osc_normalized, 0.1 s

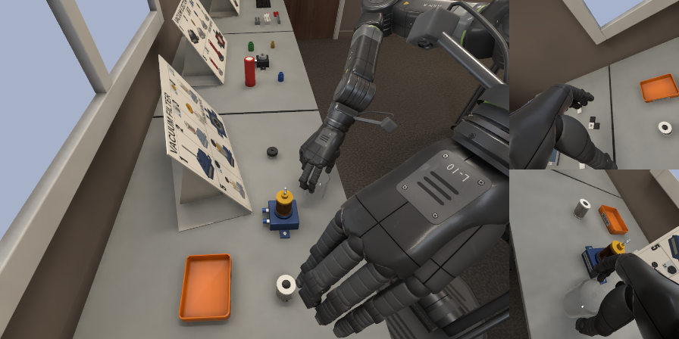R 393 -299 921, 0 0 -100, 94 34 0, 68, tips 15 5 125, 24 88 126, 6 88 125, -10 40 63, -21 39 57. L 583 -15 1200, 0 0 -100, -100 0 0, 96, tips 15 12 123, 21 -106 124, 4 -106 125, -13 -107 122, -28 -104 102. Camera 716 47 1457, -26 -62 -74, -91 42 -3

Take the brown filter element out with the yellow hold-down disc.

[-0.001, 0.000, 0.064, 0.000, 0.000, 0.000, -0.43, 0.000, 0.000, 0.000, 0.000, 0.000, 0.000, 0.000, 0.000, 0.000, 0.000, 0.000, 0.000, 0.000, 0.000, 0.000, 0.000, 0.000, 0.000, 0.000, 0.000, 0.000, -1.00, 0.000, 0.000, 0.000, 0.000, 0.000, 0.000, 0.000, 0.000, 0.000, 0.000, 0.000, 0.000, 0.000, 0.000, 0.000]
